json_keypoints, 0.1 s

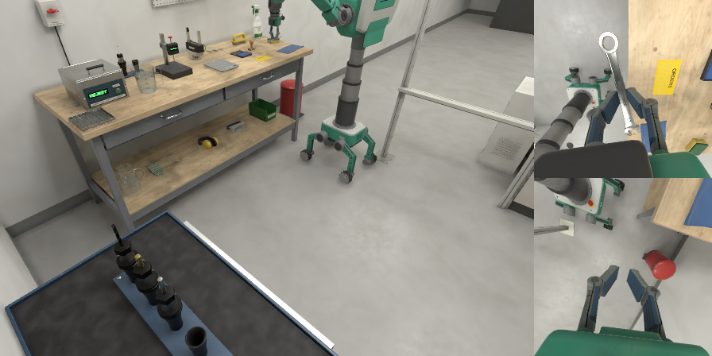R 387 -153 1088, 0 0 -100, 99 13 0, 17. L 402 460 1086, 0 0 -100, 97 25 0, 14. Base. Camera -1211 2111 1694, 55 -55 -63, -70 -72 1
{"right": {"points": [386.5, -153.0, 1207.7, 368.4, -155.3, 1087.7, 405.0, -150.7, 1087.7]}, "left": {"points": [401.5, 460.0, 1206.3, 418.1, 464.4, 1086.4, 385.3, 455.8, 1086.3]}, "base": [0.0, 0.0, 0.000]}

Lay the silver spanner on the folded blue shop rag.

{"right": {"points": [386.8, -152.3, 1207.7, 368.6, -154.9, 1087.7, 405.1, -150.2, 1087.7]}, "left": {"points": [401.7, 460.6, 1206.3, 411.5, 463.1, 1086.3, 392.1, 458.0, 1086.3]}, "base": [-0.3, -5.9, -0.003]}
